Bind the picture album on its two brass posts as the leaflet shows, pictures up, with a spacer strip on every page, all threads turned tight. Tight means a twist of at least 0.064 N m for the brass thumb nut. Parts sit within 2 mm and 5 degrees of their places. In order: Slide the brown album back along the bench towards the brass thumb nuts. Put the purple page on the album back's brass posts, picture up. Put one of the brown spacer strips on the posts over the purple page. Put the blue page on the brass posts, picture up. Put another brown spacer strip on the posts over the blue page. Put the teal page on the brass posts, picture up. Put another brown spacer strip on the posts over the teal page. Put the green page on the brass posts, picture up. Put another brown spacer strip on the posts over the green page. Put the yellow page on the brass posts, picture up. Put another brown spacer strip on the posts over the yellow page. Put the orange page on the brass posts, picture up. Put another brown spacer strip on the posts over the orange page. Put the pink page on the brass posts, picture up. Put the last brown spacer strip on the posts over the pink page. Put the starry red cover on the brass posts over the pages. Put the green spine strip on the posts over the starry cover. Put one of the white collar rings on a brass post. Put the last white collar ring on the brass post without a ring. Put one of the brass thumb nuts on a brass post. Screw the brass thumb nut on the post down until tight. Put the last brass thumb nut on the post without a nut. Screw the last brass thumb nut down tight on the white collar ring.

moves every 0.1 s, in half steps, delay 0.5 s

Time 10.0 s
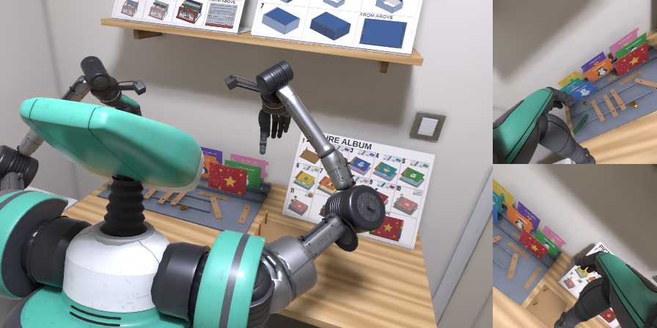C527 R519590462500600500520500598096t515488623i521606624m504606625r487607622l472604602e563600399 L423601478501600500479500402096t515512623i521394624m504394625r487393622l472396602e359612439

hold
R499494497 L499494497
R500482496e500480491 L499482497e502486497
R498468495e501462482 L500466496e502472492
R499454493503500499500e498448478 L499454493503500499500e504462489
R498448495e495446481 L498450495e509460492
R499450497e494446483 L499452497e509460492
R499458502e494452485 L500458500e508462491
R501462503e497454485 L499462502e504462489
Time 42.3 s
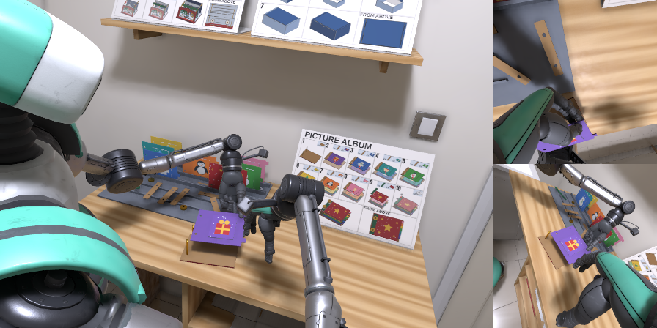C527 R516627405500600500460500592086t515496624i524597626m506597625r490541566l479539560e526598302 L507648454519530407505405470000t514460624i523449625m506446624r490457556l478459551e425614448

L495502502496500500500
L489506503490500501500
L481512505483500502500
L474514506477498501500
L474516506477498501500
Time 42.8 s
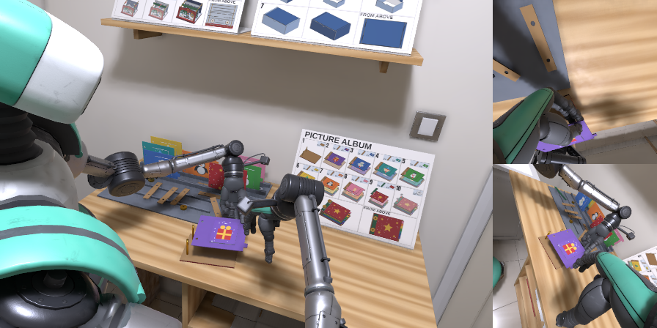C527 R516627405500600500460500592086t516496624i524597626m506597625r490541566l479539560e526598302 L507649451519526405507403475000t514460624i523449625m506446624r490457556l478459551e427615446

L479516504481500501500
L488512500490500501500
L496508500
hold
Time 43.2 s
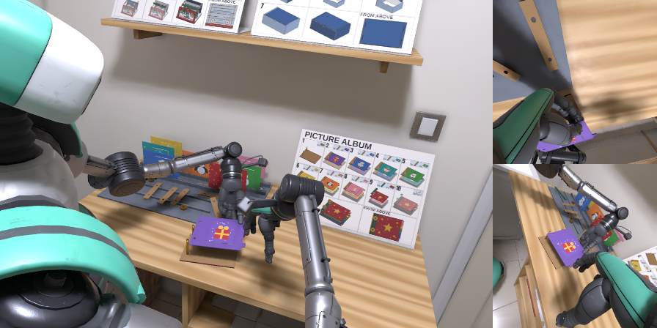C527 R516627405500600500460500592086t516496624i524597626m506597625r490541566l479539560e526598302 L505650452519519404507402482000t514460624i523449625m506446624r490457556l478459551e427615446

hold
hold
L500500500497500501500
L500500500496500500500
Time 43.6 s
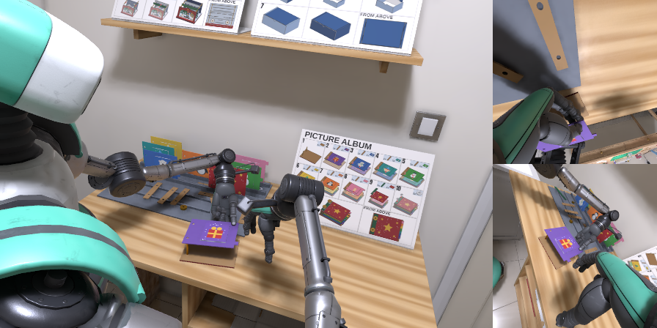C527 R516627405500600500460500592086t515496624i524597626m506597625r490541566l479539560e526598302 L501653453520506402508400495000t514460624i523449625m506446624r490457556l478459551e427615446

L500502500
L500506500
L498508499
L498508499
hold
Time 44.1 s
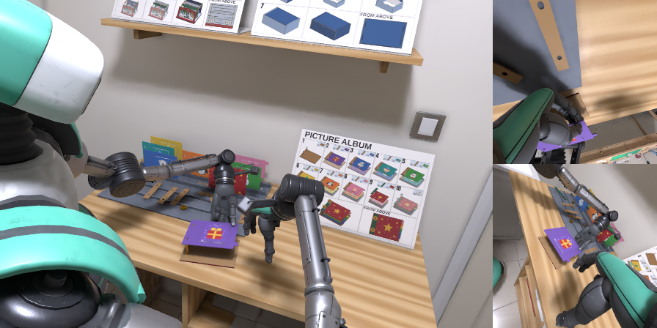C527 R516627405500600500460500592086t515496624i524597626m506597625r490541566l479539560e526598302 L501654453520506402508400496000t514460624i523449625m506446624r490457556l478459551e427615446

L500502500
Lt503485494i499507497
hold
hold
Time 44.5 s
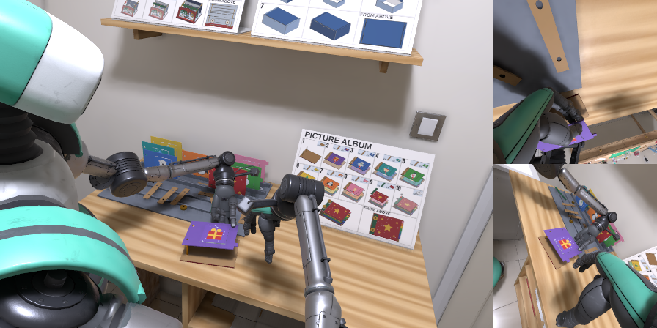C527 R516627405500600500460500592086t516496624i524597626m506597625r490541566l479539560e526598302 L501655453520505402508400497000t514460624i523449625m506446624r490457556l478459551e428615446

L500500500501500498500
L498500499503500495500
L498500499504500489500
L498500499506500485500
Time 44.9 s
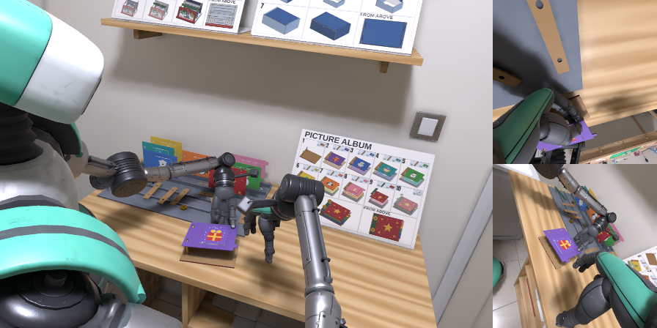C527 R516627405500600500460500592086t516496624i524597626m506597625r490541566l479539560e526598302 L501656453520505402508400497000t514460624i523449625m506446624r490457556l478459551e428615446

L497502498507500483500
L498502496505500482500
L498502499505500487500e480506503
L498500499502500492500t502489496i499505498m500505498
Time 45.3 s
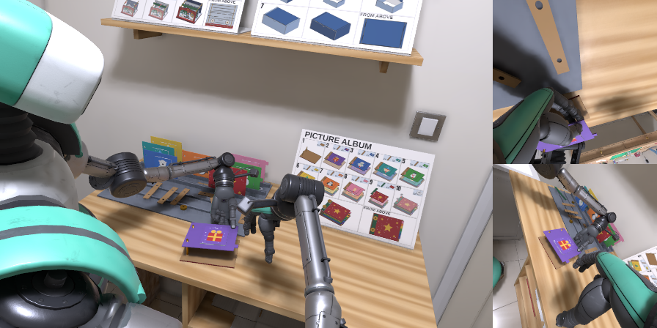C527 R516627405500600500460500592086t515496624i524597626m506597625r490541566l479539560e526598302 L501656453520505402506400496000t514459624i524448625m506446624r490457556l478459551e427615446

L498500499502500497500t501496499i499502499m500502499
L500500500501500498500t500501500i500499500m500499500
Lt500501500i500499500m500499500
Lt500502500i500498500m500498500
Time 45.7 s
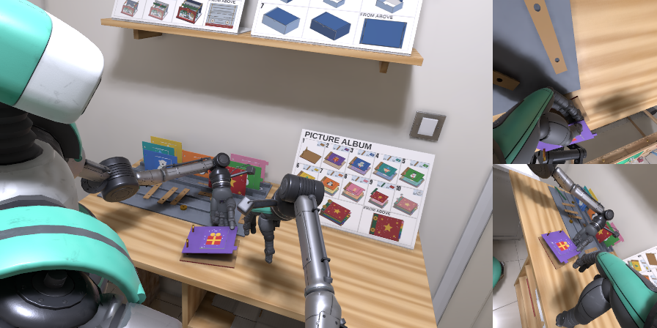C527 R516627405500600500460500592086t516496624i524597626m506597625r490541566l479539560e526598302 L500656452521507403494401491000t514459624i524449625m506446624r490457556l478459551e422619445

Lt500502500i500498500m500498500
Lt500503500i500497500m500497500
Lt500502500i500497500
hold
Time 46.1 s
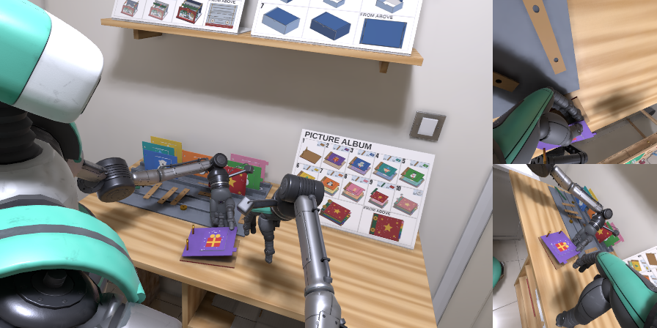C527 R516627405500600500460500592086t516496624i524597626m506597625r490541566l479539560e526598302 L500657452521508403491401489000t514461624i524448625m506445625r490457556l478459551e420619445

hold
L499502497504500505500
L501502498510498506500
L501504498519496511500
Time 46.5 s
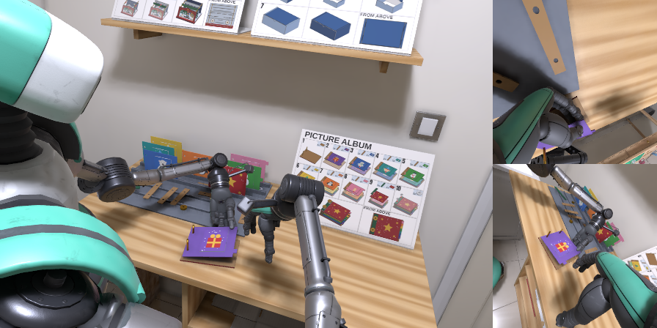C527 R516627405500600500460500592086t516496624i524597626m506597625r490541566l479539560e526598302 L500656452521508403490401490004t514463624i524445625m506443625r490457556l478459551e420619445

L501506498528496516500
L500506500531496518500
L502504504530496517500
L503496515523496513500
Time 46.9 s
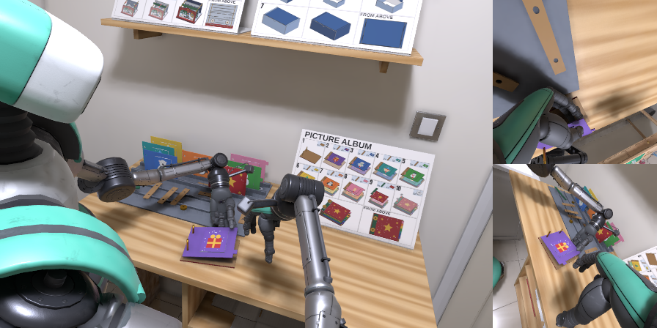C527 R516627405500600500460500592086t515496624i524597626m506597625r490541566l479539560e526598302 L500657452521510403492401489007t514464624i524443625m506441625r490457556l478459551e420619445

L502484524516498509500t500502500i500497500m500498500r500501501l500501501
L498460515510504503500t501508500i500491500m500492500r500501502l501502503
L491438500509508496500t501510500i500489500m500491500r500502506l501502505
L482430478513516489500m500493500r500501504e464484523
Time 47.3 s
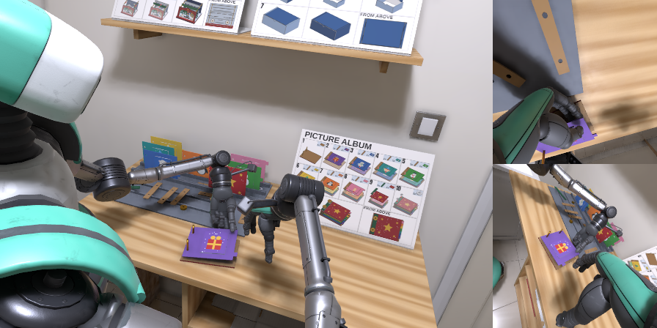C527 R516627405500600500460500592086t515496624i524597626m506597625r490541566l479539560e526598302 L501659452522529407502404471007t514464624i524443625m506441625r490457556l478459551e417619446

L475436467519526488500e455480527
L480462491525536484500r500502503l500500502
L490492526531544478500r500502503
L498512556533548475500r500501503l500500502
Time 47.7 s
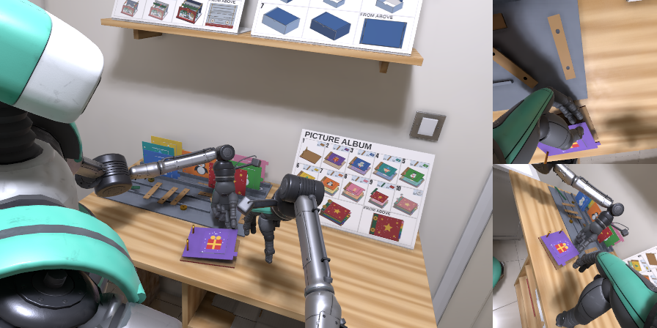C527 R516627405500600500460500592086t515496624i524597626m506597625r490541566l479539560e526598302 L501656455520542412509409458013t514467624i524439625m506438625r490458557l478460552e417617448

L498524568535550474500l500500502
L496526571538550473500r500499501
L494524563540550474500r500499501
L490522550540550474500e465502501
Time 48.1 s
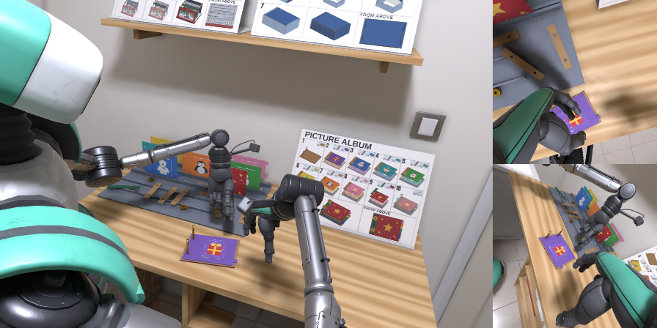C527 R516627404500600500460500592086t516496624i524597626m506597625r490541566l479539560e526598302 L496644452509554416492416446028t515474624i524431625m506432625r490460562l479461556e410613453

L487520539539550472500r500500501
L482520531539550472500
L482518529538550473500
L481518526538548473500
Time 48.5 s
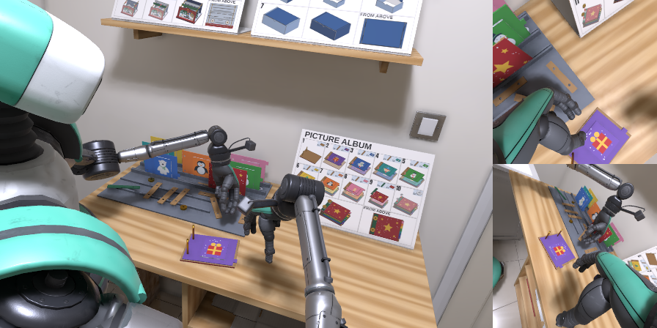C527 R516627405500600500460500592086t516496624i524597626m506597625r490541566l479539560e526598302 L495649465493574433455437436028t515475624i524431625m506431625r490460565l478461559e407610455

L482518524535546474500
L485514519527536481500
L489508512518522489500
L494504506510510494500
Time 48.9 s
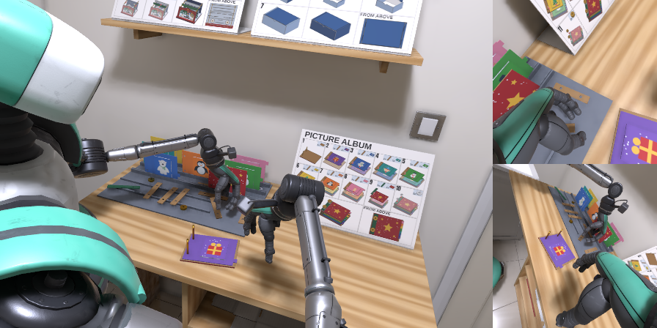C527 R516627405500600500460500592086t515496624i524597626m506597625r490541566l479539560e526598302 L493654476490591461423468445028t515475624i524431625m506431625r490460566l478461559e398610456

hold
hold
hold
L498508499498502499500
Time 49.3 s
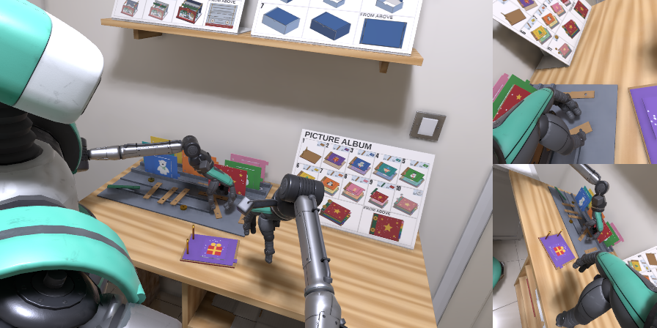C527 R516627405500600500460500592086t515496624i524597626m506597625r490541566l479539560e526598302 L489658482498599487405494469028t515475624i524431625m506431625r490460566l478461559e387608455

L495516497498504499500
L494524494497506501500
L494526494497506501500
L495522497500504500500
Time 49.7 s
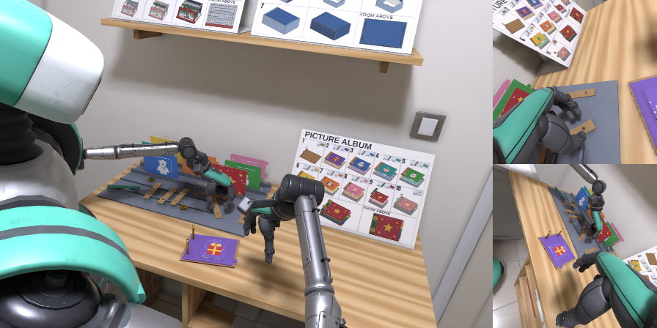C527 R516627405500600500460500592086t515496624i524597626m506597625r490541566l479539560e526598302 L489658483500600492404498473028t515475624i524431625m506431625r490460566l478461559e385608455

L498512499t500499500i500502500m500502500
L500504500500502500500t500496500i500504500m500504500
Li500504500
Li500505500m500504500
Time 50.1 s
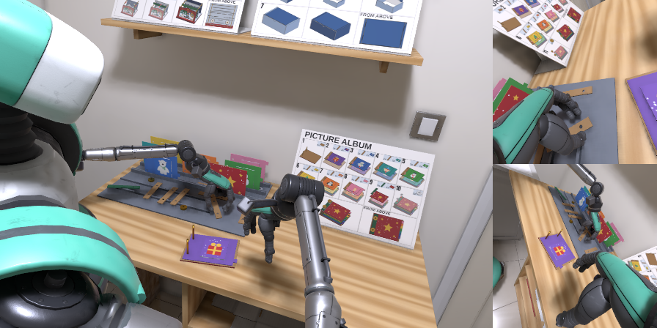C527 R516627405500600500460500592086t516496624i524597626m506597625r490541566l479539560e526598302 L488661482500600491403498475028t515475624i524431625m506431625r490460566l478461559e385608455

L498502499500498500500t500497500i500505500m500504500
hold
L498502499500500500500t500497500m500503501
Lt500501500m500499501
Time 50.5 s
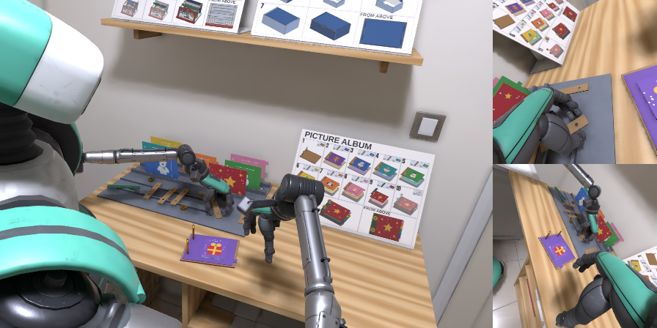C527 R516627404500600500460500592086t516496624i524597626m506597625r490541566l479539560e526598302 L488664482500600491403498478025t515473624i524433625m506433625r490460566l478461559e385609454

Lt500495498i499503499m500501499r500500499
Lr500500498l501500498
L500500500t500494499i499503499m500502499r500500497
L500494500l500500498
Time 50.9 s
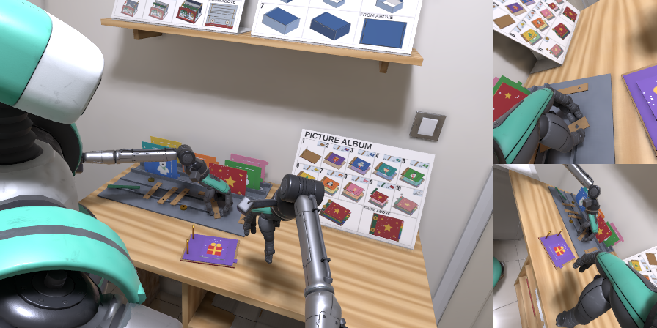C527 R516627405500600500460500592086t516496624i524597626m506597625r490541566l479539560e526598302 L488664482501600490403498477016t515470624i524439625m506438624r490460566l478461559e385609454

L500488500r500499498l500499498
L499480502i500502500
L499474502t500498499i500502500m500502500r500499498
L500472500t500504502i501497501m500499502r500500504l500501504
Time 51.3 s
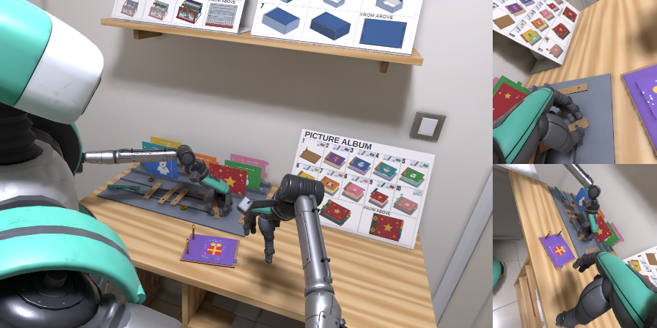C527 R516627405500600500460500592086t516496624i524597626m506597625r490541566l479539560e526598302 L488664481501600491403498478013t515467623i524440625m506438624r490460565l479461559e385609454

L503476499t500501501i500499500m500499501r500501504l500501503
L500484500t500495499i500502499m500502499r499500501l500500501
L500494500t500502500i500498500m500500501r499500501l500500501
Li500497501m500499501r500500501
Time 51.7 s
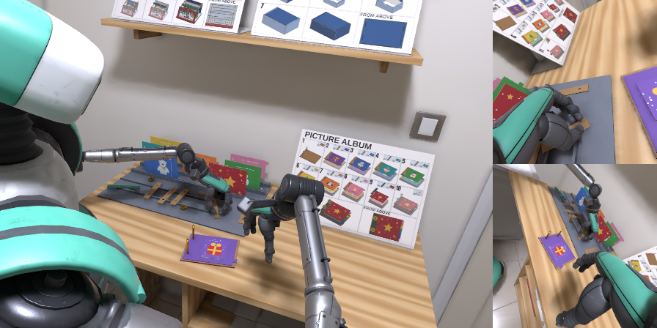C527 R516627405500600500460500592086t515496624i524597626m506597625r490541566l479539560e526598302 L487662482500600490403498477007t515463623i523443624m506440624r490459562l479460556e384608455

hold
Lt500502501
Lt499505502i500493502m500503497
Lt499518503i498479503m499514485
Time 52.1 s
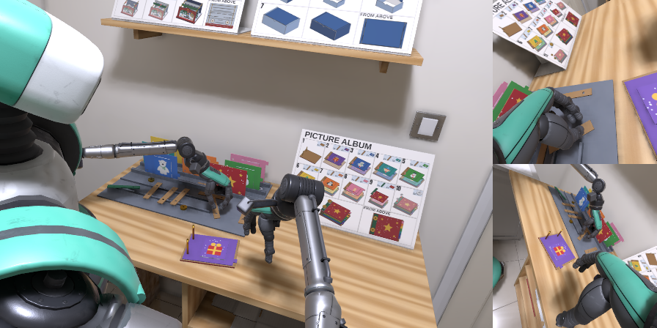C527 R516627405500600500460500592086t516496624i524597626m506597625r490541566l479539560e526598302 L487657482500600491403498478006t515463623i523443624m506440624r490460565l479461559e384607455

Lt500531501i497466501m499519466
Lt501535498i495466497m499512459
Li495477495m501502469
Lt500516497i495489497m501499487
